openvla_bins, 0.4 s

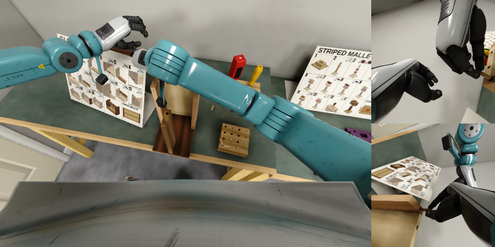R -96 -179 520, 19 -15 97, -89 -43 11, 0, tips 15 38 124, 16 56 126, 7 44 67. L -143 -271 514, 42 -26 87, -62 62 48, 21, tips 15 -29 124, 21 -65 126, 4 -65 126. Base. Head 0 62. Camera 1476, 0 -47 -88

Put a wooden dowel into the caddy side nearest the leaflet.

127 127 129 128 128 128 0 128 128 128 128 128 128 128 128 128 128 128 128 128 128 128 56 128 128 128 128 128 128 128 128 128 128 128 128 128 128
